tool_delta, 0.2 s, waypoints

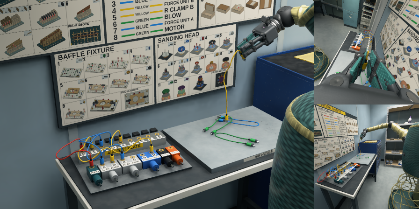R 339 552 1765, -79 48 -37, -42 0 91, 13. Base. Camera 931, -1 41 91, 100 2 0

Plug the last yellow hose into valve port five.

R533497561499516500487 B500500500
